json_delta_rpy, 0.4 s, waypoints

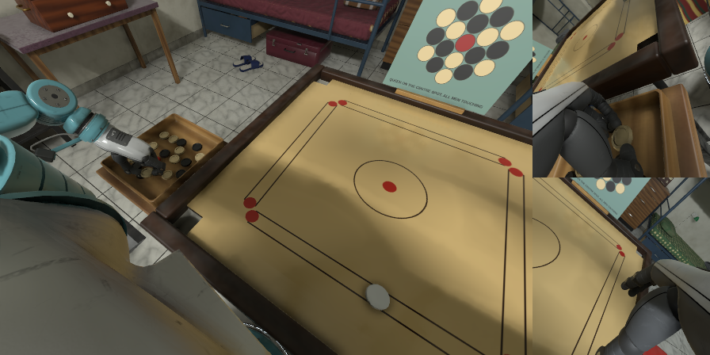R 526 -212 870, 0 0 -100, 100 0 0, 96, tips 15 -12 123, 21 106 124, 4 106 125. L 267 492 701, 0 -1 -100, -64 77 -1, 15, tips 17 -26 106, 17 -67 108, 6 -44 65. Camera 222 49 1143, 44 40 -81, 67 -74 0

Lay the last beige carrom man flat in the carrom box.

{"right": {"position": {"x": 0.0, "y": 0.1, "z": 0.1}}, "left": {"position": {"x": 0.0, "y": 0.0, "z": -36.0}, "rotation": {"roll": 0.3, "pitch": 0.3, "yaw": 0.2}, "grip": 0.00, "thumb": {"thumb_x": -0.2, "thumb_y": -2.0, "thumb_z": -1.1}, "index": {"index_x": 0.7, "index_y": 4.4, "index_z": -1.8}, "middle": {"middle_x": 0.0, "middle_y": -0.1, "middle_z": 0.5}}}
